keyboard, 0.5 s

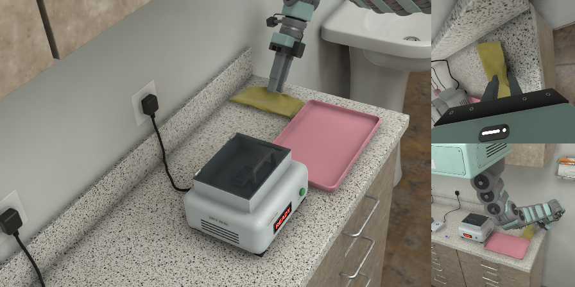R 84 900 1379, -34 82 -46, 49 57 66, 25. Base. Camera 928, -5 62 79, 100 9 0

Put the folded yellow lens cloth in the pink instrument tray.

> d9 r32 w3 i6 e2 l6
